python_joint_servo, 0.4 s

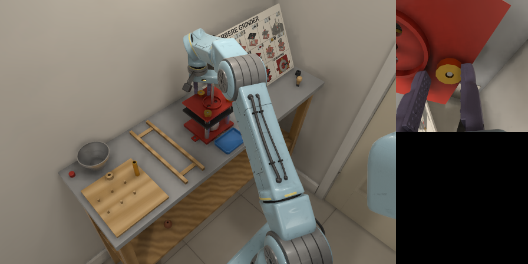R joints 26 54 2 60 -24 77 8, 662 -278 952, 0 0 -100, 80 60 0, 35. Torso joints 523. Base. Camera 19 331 1705, 49 -46 -74, -69 -73 0
arm.servo_j([0.449, 0.943, 0.035, 1.051, -0.411, 1.352, 0.131])
arm.gripper.move(0.035)
torso.move(0.523)
base.move(0.000, 0.000, 0.000)

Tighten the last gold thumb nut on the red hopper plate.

arm.servo_j([0.457, 0.933, 0.063, 1.034, -0.448, 1.387, 0.141])
